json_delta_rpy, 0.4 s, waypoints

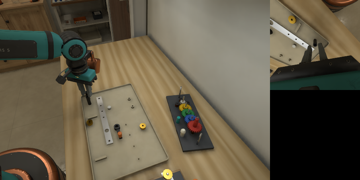R 543 200 874, -1 0 -100, -86 50 1, 22. Camera 674 -363 1381, 10 72 -69, 98 -18 -4

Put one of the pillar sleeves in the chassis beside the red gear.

{"arm": {"position": {"x": -1.2, "y": 0.3, "z": -27.5}, "rotation": {"roll": 0.2, "pitch": 0.0, "yaw": 0.0}}}
